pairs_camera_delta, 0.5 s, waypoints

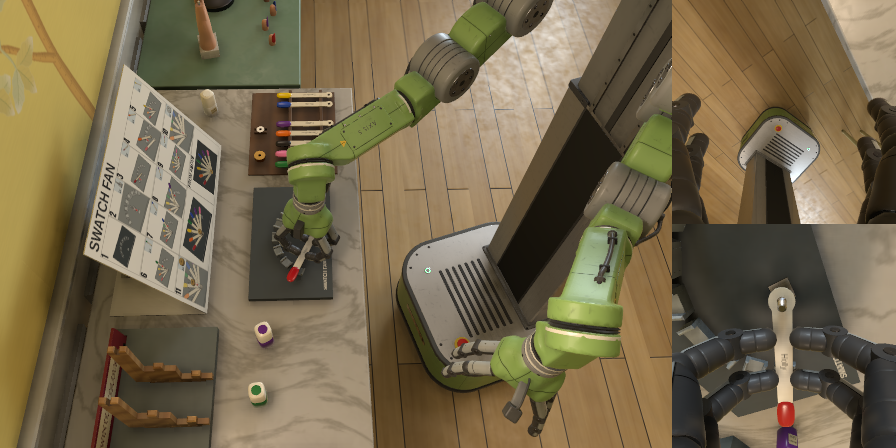R -61 53 1202, -7 61 79, 92 34 -18, 8, tips 18 -12 130, 18 12 131, -18 12 131, -18 -12 131. L 241 251 883, -18 53 83, -83 -54 17, 126, tips 18 74 147, 18 -74 147, -18 -74 147, -18 74 147. Base. Camera 1898, 2 -51 -86

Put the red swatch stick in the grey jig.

R: position x=+0 y=+2 z=+3 rotation rx=+1.2 ry=+0.4 rz=-0.2 grip=-8 thumb thumb_x=+0 thumb_y=+6 thumb_z=-4 index index_x=+0 index_y=-11 index_z=-6 middle middle_x=+0 middle_y=-12 middle_z=-7 ring ring_x=+0 ring_y=+12 ring_z=-7 | L: position x=+0 y=+0 z=+0 rotation rx=-0.1 ry=+0.0 rz=+0.0
